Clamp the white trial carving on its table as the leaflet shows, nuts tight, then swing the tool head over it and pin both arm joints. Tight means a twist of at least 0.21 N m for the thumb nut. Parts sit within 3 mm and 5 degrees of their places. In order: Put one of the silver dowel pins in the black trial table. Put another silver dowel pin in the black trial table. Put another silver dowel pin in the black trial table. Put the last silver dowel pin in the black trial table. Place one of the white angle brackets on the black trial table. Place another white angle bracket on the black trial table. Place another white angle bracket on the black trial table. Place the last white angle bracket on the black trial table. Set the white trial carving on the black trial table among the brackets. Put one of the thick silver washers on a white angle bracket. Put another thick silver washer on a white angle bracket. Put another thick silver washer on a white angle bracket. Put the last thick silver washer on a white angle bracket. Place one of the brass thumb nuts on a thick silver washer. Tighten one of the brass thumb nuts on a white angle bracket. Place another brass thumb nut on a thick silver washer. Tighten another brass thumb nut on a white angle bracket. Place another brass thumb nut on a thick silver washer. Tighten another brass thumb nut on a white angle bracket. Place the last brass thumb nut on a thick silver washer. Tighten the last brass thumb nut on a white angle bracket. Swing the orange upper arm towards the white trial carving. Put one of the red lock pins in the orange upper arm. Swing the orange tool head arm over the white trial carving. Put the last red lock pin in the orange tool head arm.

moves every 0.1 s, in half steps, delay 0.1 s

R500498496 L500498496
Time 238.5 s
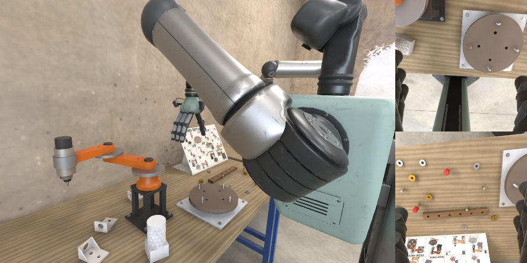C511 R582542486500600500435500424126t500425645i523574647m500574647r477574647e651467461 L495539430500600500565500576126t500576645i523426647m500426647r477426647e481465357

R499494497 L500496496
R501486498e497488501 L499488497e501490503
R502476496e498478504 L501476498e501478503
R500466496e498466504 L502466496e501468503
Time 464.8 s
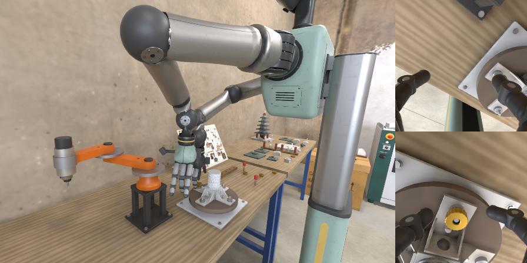C511 R505605461501600504518495598055t500461637i523602629m500533634r477602630e548498506 L491580411500600500515500599074t500547645i523399631m500455646r477399631e476473348

R510508494504484500500t500509492m500490497
R504510497504484500500t500507495m500490499
R503508499504486500500t500505498m500490499
R503506499504486500500t500504500m500489500
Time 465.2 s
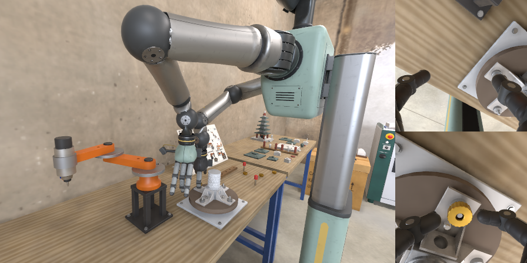C511 R506607460500600508506492599034t500470628i523602629m500522631r477602630e547498503 L491580411500600500515500599074t500547645i523399631m500455646r477399631e476473348

R504506502504486500500t500504501m500495500
R504504500503490499500t500505501m500501500
Rt500507501
Rt500510500
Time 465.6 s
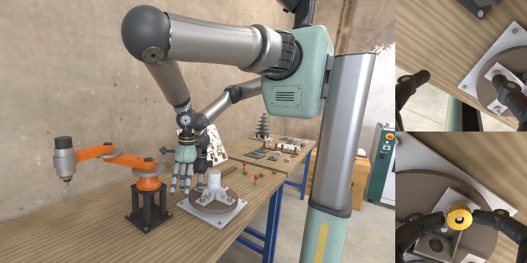C511 R506608461500600510499490599027t500476629i523602629m500521631r477602630e547498501 L491580411500600500515500599074t500547645i523399631m500455646r477399631e476473348

R503498499t500505500m500499499
Rt500502498i500498502m500491496r500499501
Rt500506495i500494505m500481490r500496503
Rt500512492m500474484r500493506
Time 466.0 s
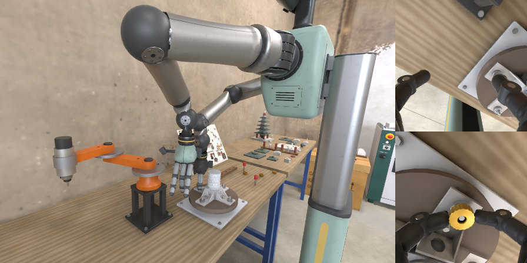C511 R506608461500599510499490599022t500478629i523599632m500518630r477600632e547498501 L491580411500600500515500599074t500547645i523399631m500455646r477399631e476473348

Ri500494505m500476486r500493505
Rt500515492i500494505m500476486r500494505
Ri500493505r500494505
R501496498500504500500i500493505r500493504
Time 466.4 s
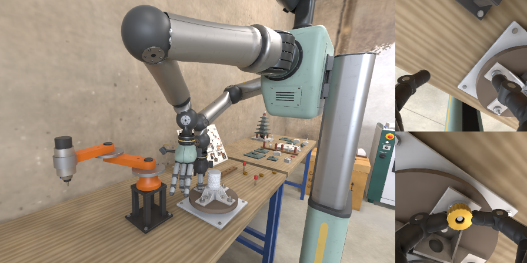C511 R506608461500599510499490599021t500479628i523594637m500517630r477594637e547498501 L491580411500600500515500599074t500547645i523399631m500455646r477399631e476473348

R501496498500510500500r500495504
R501496498499518502500i500494504r500496503
R501496498499528502500r500494503
R501498498500532500500r500497502
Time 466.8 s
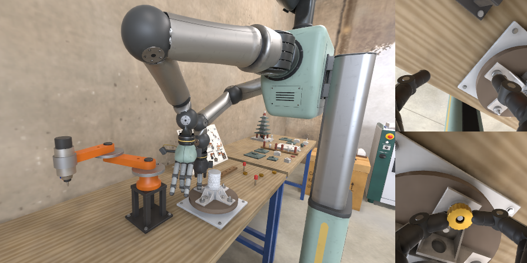C511 R506608461501600510512490599021t500479628i523587641m500518630r477588641e547499501 L491580411500600500515500599074t500547645i523399631m500455646r477399631e476473348

R501498498500532500500
R502496501500534500500t500514492r500498501
R502498501500534500500r500499500
R502498501500530500500
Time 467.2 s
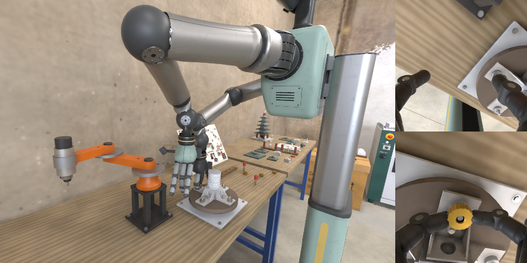C511 R506608460504599509537490592021t500479628i523585642m500518630r477584643e548501500 L491580411500600500515500599074t500547645i523399631m500455646r477399631e476473348

R502498501500520500500i500501499r500499500
R502498501500514500500r500497501
R503498499499512502500i500500499r500496502
R502498501499512502500i500498501r500496502
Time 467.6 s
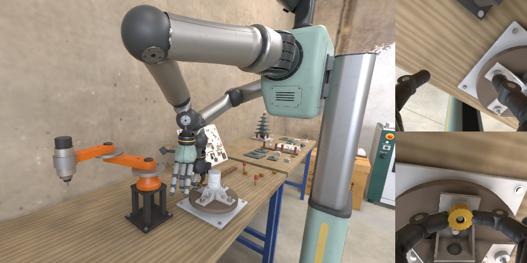C511 R506608460504600509547490588020t500479628i523585642m500517630r477581644e548502500 L491580411500600500515500599074t500547645i523399631m500455646r477399631e476473348

R502496501500512500500i500496502r500496502
R501496503500512500500i500495502
R501496503500512500500
R501496503500512500500
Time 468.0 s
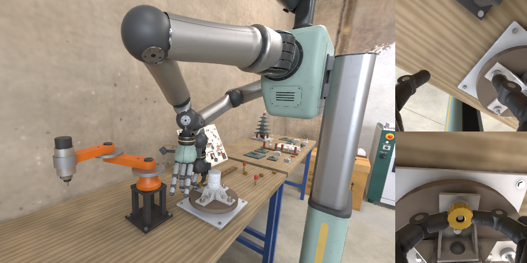C511 R506608460505600508554490584020t500479628i523580644m500517630r477578645e548503500 L491580411500600500515500599074t500547645i523399631m500455646r477399631e476473348

R501496503500512500500i500498501
R501496503502512501500
R502496501502512501500
R502496501500512500500
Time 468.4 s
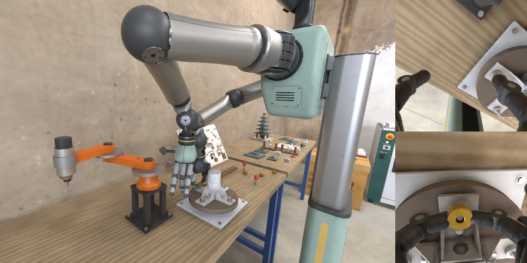C511 R506608460506599508560490579020t500479628i523578645m500516630r477578645e549503500 L491580411500600500515500599074t500547645i523399631m500455646r477399631e476473348

R502496501500512500500
R502496501500512500500
R503496499500512500500
R504496500500512500500
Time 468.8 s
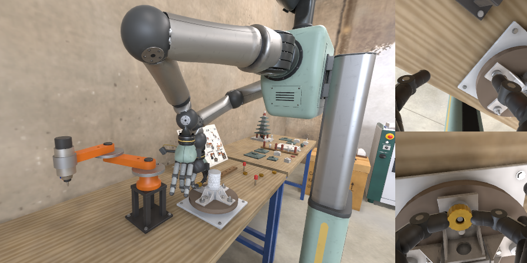C511 R506608460507600507566490574019t500480628i523578645m500516630r477578645e549504500 L491580411500600500515500599074t500547645i523399631m500455646r477399631e476473348

R504496500500512500500
R504496500500512500500
R504496500500512500500
R504496500500512500500
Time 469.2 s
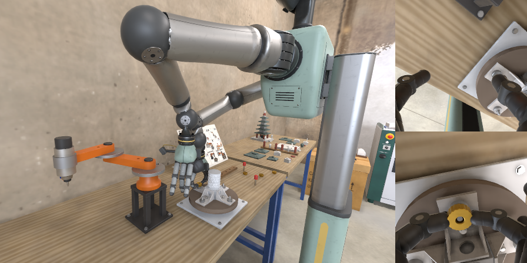C511 R506608460508599507572490568019t500479628i523578645m500516630r477578645e549505500 L491580411500600500515500599074t500547645i523399631m500455646r477399631e476473348

R503498499500512500500
R503498499500512500500
R504498500500500500500
Rt500513494
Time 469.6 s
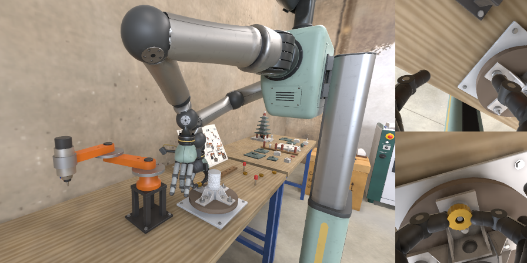C511 R506608460508599506575490566019t500479628i523578645m500516630r477578645e549505500 L491580411500600500515500599074t500547645i523399631m500455646r477399631e476473348

hold
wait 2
R502498501500502500500
R502498501500510500500
R504498500500520500500
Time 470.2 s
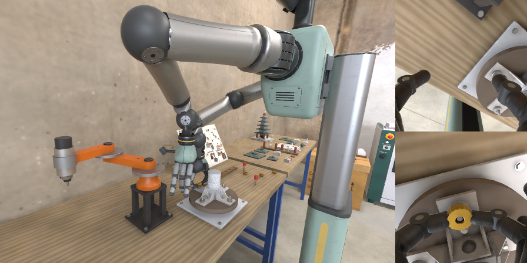C511 R506608460508599506576490564019t500479628i523578645m500516630r477578645e549505500 L491580411500600500515500599074t500547645i523399631m500455646r477399631e476473348

R504498500500524500500
R504498500502524501500
hold
R504498500500506500500
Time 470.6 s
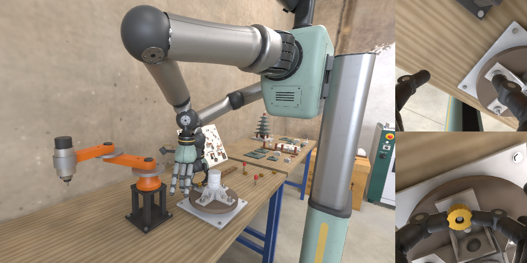C511 R506608460509599505584490553019t500479628i523578645m500516630r477578645e550506500 L491580411500600500515500599074t500547645i523399631m500455646r477399631e476473348

hold
hold
Rt500507497m500488494
Rt500501500m500499500
Rt500499500m500500501
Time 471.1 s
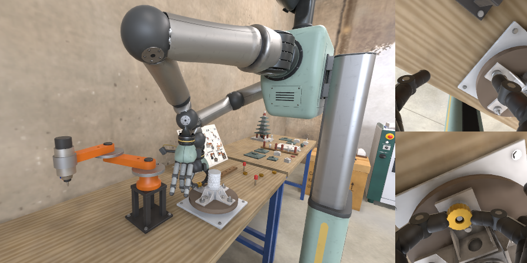C511 R506608460509599505584490553022t500478628i523578645m500517631r477578645e550506500 L491580411500600500515500599074t500547645i523399631m500455646r477399631e476473348

Rm500501500
Rt500499499
Rm500501499
Rt500495500i500502499m500504499r500502499
R502498501t500491500i500512493m500510499r500513493
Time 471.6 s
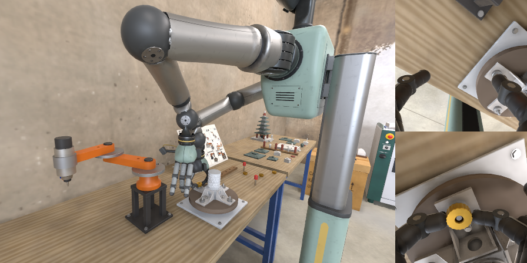C511 R506608460509599505585489552027t500475628i523579645m500520630r477579645e550506500 L491580411500600500515500599074t500547645i523399631m500455646r477399631e476473348

Rt500490501i500514492m500509500r500518489
Rt500495501i500514492r500519488
Rt500500501i500512492m500502501r500513491
Ri500510493r500508493
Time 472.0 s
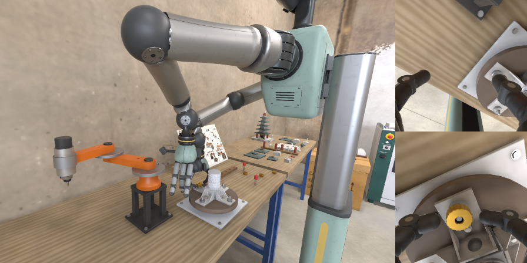C511 R506608460509599505585489552041t500469629i523595635m500528631r477599632e550506500 L491580411500600500515500599074t500547645i523399631m500455646r477399631e476473348

Ri500509493
Rr500502498
R504490500r500504496
R504474500r500504496
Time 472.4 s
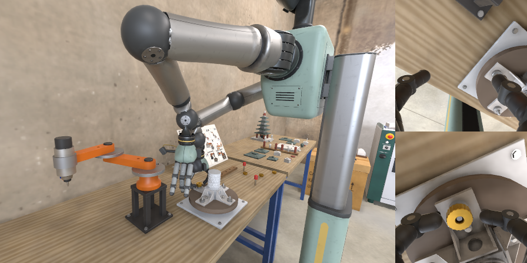C511 R506607460509599505585490552040t500471629i523602630m500528631r477599633e550506500 L491580411500600500515500599074t500547645i523399631m500455646r477399631e476473348

R508456507e492466523
R517444514499500502500e490444543
R536446534e496438562
R558462552e508436577
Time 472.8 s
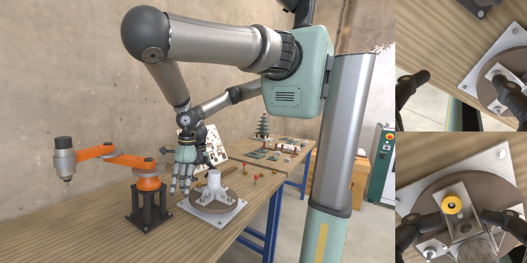C511 R511596465508600505585491552039t500471629i523602629m500528631r477598633e549496510 L491580411500600500515500599074t500547645i523399631m500455646r477399631e476473348

R573480570500502500500r500504496e522448588
R577494577e538472589
R578504578498502499500e549492589
R578510575497500501500e555498583
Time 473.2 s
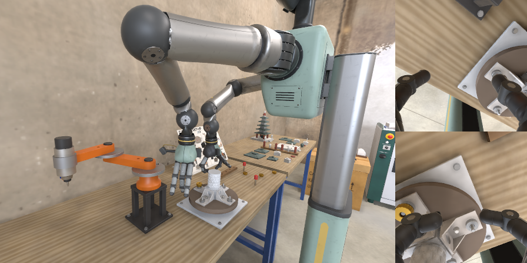C511 R528596481507600504585492551039t500471629i523602629m500528631r477598633e556489529 L491580411500600500515500599074t500547645i523399631m500455646r477399631e476473348

R579508576r500504496
R579506576
R578506575500502500500
R577508577e582504570
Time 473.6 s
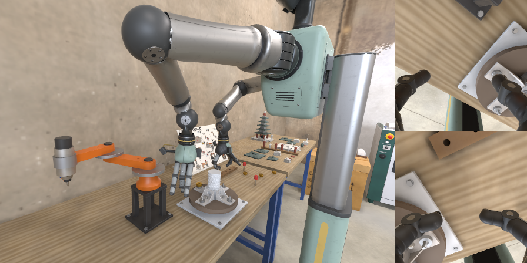C511 R544597498506600504586493551039t500471629i523602629m500528631r477597634e571488546 L491580411500600500515500599074t500547645i523399631m500455646r477399631e476473348

R577506577499500502500r500504496
R579504576
R578504573
R579506576500502500500
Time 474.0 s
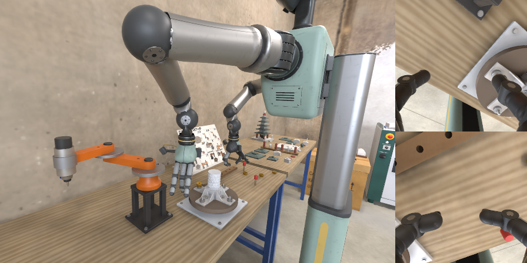C511 R559598512506600503586493551039t500471629i523602629m500528631r477597634e591487560 L491580411500600500515500599074t500547645i523399631m500455646r477399631e476473348

R578510578499502502500r500504497
R577514577
R571526569e609510521
R565538561r500504496
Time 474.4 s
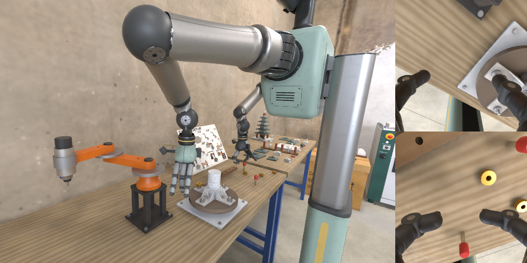C511 R577603530505600502586494550039t500471629i523602629m500528631r477599632e615486567 L492579411500600500515500599074t500547645i523399631m500455646r477399631e476473348

R548550545499502502500
R524554522r500504497
R511550506
R504536500
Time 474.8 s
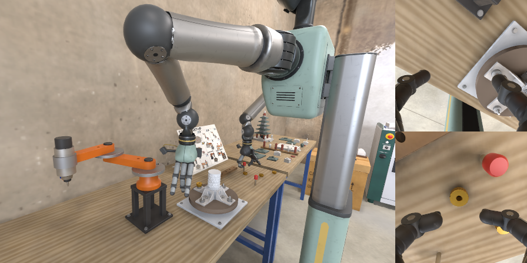C511 R582614534505600502586495550039t500471629i523602629m500528631r477602630e623491566 L491580411500600500515500599074t500547645i523399631m500455646r477399631e476473348

R503522499r500501499
R502508501502500501500
hold
hold
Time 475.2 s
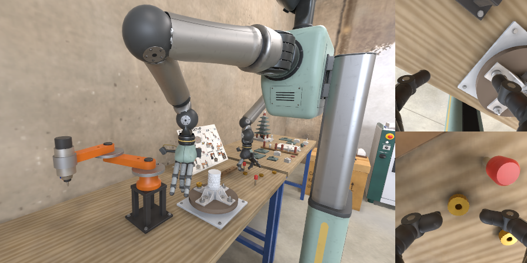C511 R582616534504600502586495550039t500471629i523602629m500528631r477602629e623493566 L491579411500600500515500599074t500547645i523399631m500455646r477399631e476473348

hold
hold
hold
R499500497
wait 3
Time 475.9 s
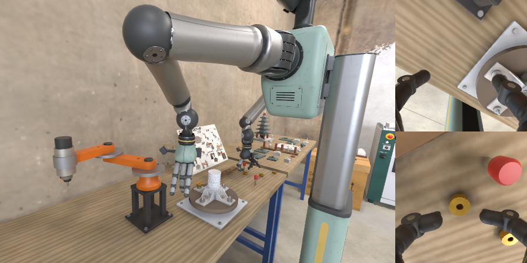C511 R582616534504600503586495550039t500471629i523602629m500528631r477602629e622493566 L491580411500600500515500599074t500547645i523399631m500455646r477399631e476473348

R503500499
R503506499
R502510501
R502510501
R503510499
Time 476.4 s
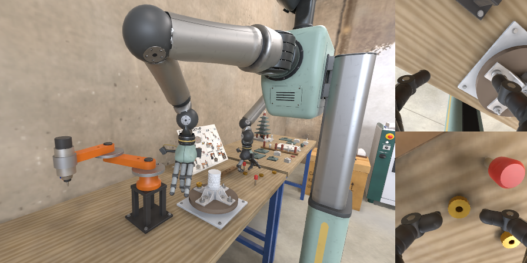C511 R582619534504600502587495550039t500471629i523602629m500528631r477602629e622494566 L491580411500600500515500599074t500547645i523399631m500455646r477399631e476473348

R503510499
R503510499
R503510499
R503510499
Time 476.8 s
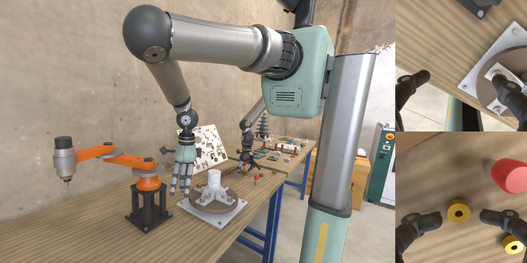C511 R582621534504600503586495550039t500471629i523602629m500528631r477602629e621495565 L491580411500600500515500599074t500547645i523399631m500455646r477399631e476473348

R501510498e502512496
R501510498e506518494
R502510501e505514496
R503506499e502510496
